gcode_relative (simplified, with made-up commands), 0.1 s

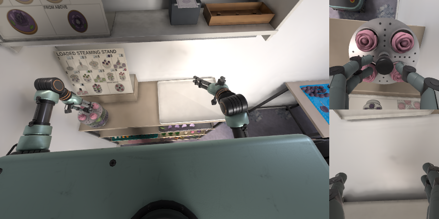R 500 -269 1199, 91 0 -42, 0 100 0, 126, tips 0 -75 146, 12 74 147, -12 74 147. L 453 475 1035, 0 0 -100, -3 100 0, 38, tips 0 29 146, 12 -27 147, -12 -27 146. Base. Camera 114 -3 1658, 43 -3 -90, -7 -100 0

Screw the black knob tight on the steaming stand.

T2 G91 G1 X0.0 Y0.0 Z0.0 A0.0 B0.0 C11.6 S38.2
